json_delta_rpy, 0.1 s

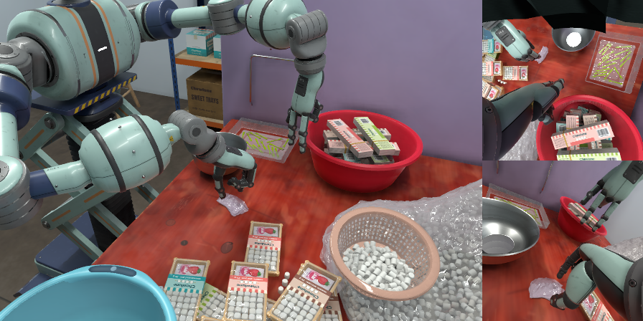R 547 -125 52, 0 0 -100, 69 72 0, 16, tips 15 13 124, 21 59 126, 6 30 86, -10 32 70. L 691 62 185, 49 56 -67, 37 56 74, 0, tips 55 -103 75, 27 -144 97, 5 -41 64, -18 -145 97. Camera 816 -736 575, -32 77 -55, 92 39 0

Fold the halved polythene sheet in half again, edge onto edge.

{"right": {"position": {"x": 1.8, "y": -0.6, "z": -0.3}, "rotation": {"roll": 0.0, "pitch": 0.1, "yaw": -3.0}, "middle": {"middle_x": 0.0, "middle_y": 0.9, "middle_z": -1.2}}}
